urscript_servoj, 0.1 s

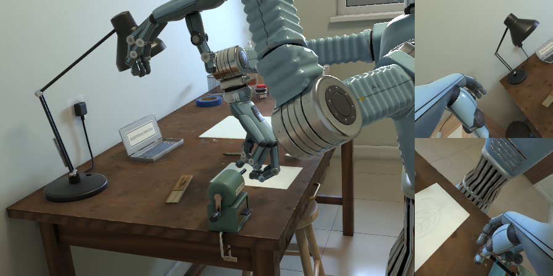R joints 97 20 -65 87 98 -94 -94, 446 124 79, 57 6 -82, -82 2 -57, 23, tips 16 70 128, 26 109 127, 7 109 127, -9 63 72, -20 60 63. L joints 48 82 26 114 80 -107 31, 485 352 357, 0 0 -100, -100 0 0, 108, tips 16 -23 126, 25 -155 127, 7 -155 127, -11 -156 122, -28 -156 103. Torso joints 247. Camera 84 1124 483, 40 -87 -29, -92 -39 -10
servoj([1.7003, 0.3487, -1.1418, 1.5221, 1.7078, -1.6483, -1.6413]) # right
rq_move(201) # right
set_thumb([0.016, 0.070, 0.128]) # right
set_index([0.026, 0.109, 0.127]) # right
set_middle([0.007, 0.109, 0.127]) # right
set_ring([-0.009, 0.063, 0.072]) # right
set_little([-0.020, 0.060, 0.063]) # right
servoj([0.8374, 1.4371, 0.4478, 1.9983, 1.3936, -1.8591, 0.5332]) # left
rq_move(0) # left
set_thumb([0.016, -0.023, 0.126]) # left
set_index([0.025, -0.155, 0.127]) # left
set_middle([0.007, -0.155, 0.127]) # left
set_ring([-0.011, -0.156, 0.122]) # left
set_little([-0.028, -0.156, 0.103]) # left
set_torso([0.247])

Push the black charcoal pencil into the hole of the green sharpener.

servoj([1.6881, 0.3765, -1.1381, 1.5502, 1.7112, -1.6550, -1.6418]) # right
rq_move(200) # right
set_middle([0.007, 0.109, 0.128]) # right
set_ring([-0.009, 0.062, 0.071]) # right
set_little([-0.020, 0.061, 0.063]) # right
servoj([0.8377, 1.4378, 0.4470, 1.9987, 1.3933, -1.8591, 0.5335]) # left
